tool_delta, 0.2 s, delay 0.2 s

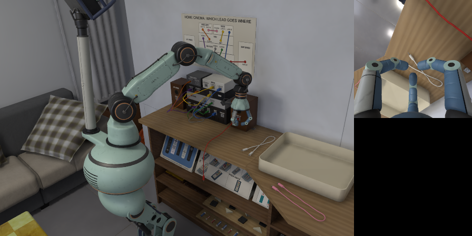R 272 783 1409, -9 98 -16, 68 17 72, 22, tips 0 -19 133, 17 9 132, -17 10 133. Base. Camera 923, -3 45 89, 100 7 0

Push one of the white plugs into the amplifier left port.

R500500500500500500500t500499500i500500500m500500500 B499444500
